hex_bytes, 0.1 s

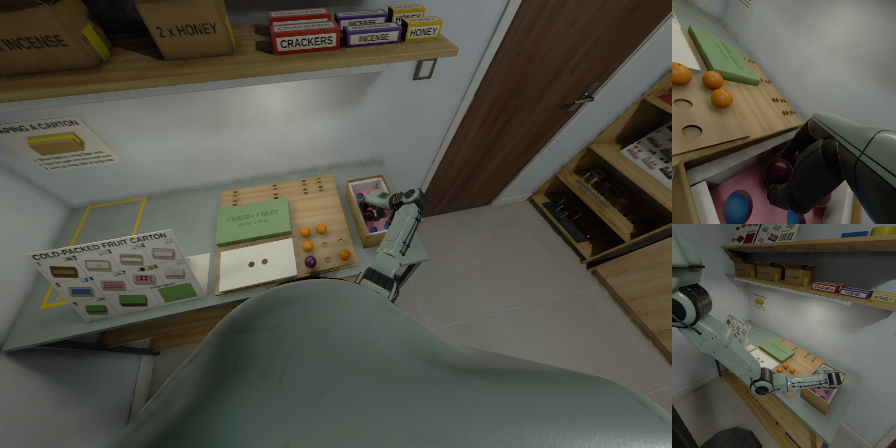R 148 802 570, -9 99 10, -68 -14 72, 26, tips 19 25 149, 20 85 150, 8 54 76, -13 52 67. Base. Head -12 57. Camera 890, 0 84 54, 100 0 0

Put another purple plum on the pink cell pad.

7F97FC815800800800E8E800800800800800800800800800800800800800800800800800
